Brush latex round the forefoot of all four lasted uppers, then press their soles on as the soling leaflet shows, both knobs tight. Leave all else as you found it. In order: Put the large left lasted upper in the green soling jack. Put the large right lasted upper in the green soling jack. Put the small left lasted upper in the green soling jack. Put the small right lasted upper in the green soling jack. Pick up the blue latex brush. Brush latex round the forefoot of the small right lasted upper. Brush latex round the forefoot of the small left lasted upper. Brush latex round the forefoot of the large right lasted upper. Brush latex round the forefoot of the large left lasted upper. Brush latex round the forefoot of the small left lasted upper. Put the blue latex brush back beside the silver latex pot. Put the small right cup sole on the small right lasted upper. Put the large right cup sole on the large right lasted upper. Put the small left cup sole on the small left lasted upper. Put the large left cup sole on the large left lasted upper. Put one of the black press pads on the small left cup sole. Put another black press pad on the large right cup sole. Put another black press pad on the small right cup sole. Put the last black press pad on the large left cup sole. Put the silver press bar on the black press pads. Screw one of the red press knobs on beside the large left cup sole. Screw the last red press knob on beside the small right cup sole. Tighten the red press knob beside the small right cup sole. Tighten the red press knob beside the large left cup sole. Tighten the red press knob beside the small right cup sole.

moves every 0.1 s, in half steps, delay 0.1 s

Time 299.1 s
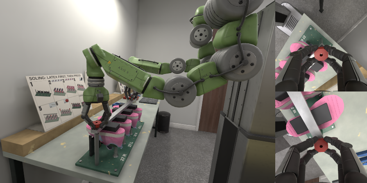C511 R493560477501600500435501576014t519486646i518515646m482514646r482487646e565498450 L464560364500600500403500477014t519515646i518485646m482487646r482515646e536521351

R501498498500612500500 L504496497500612500500
R501498498500612500500e495560502 L504498497499614502500e505476498
R501498498502614501500 L502498497499614502500
R502498501502606501500e497528501 L502496497499606502500i501531483m501528485r501470484e503488499
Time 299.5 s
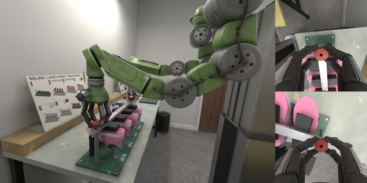C511 R493560476500600499509501600014t519486646i518515646m482515646r482487646e565505450 L464560364500600500416500554014t519515646i518485646m482487646r482515646e537519350

R500498500500568500500 L502496497500568500500i501531483m501528485r501470484
R500498500500528500500 L501496498500528500500i501531483m501528485r501470484
Ri501470484m501470483r501530483 Li501531483m501528485r501470484
Li501531483m501528485r501470484
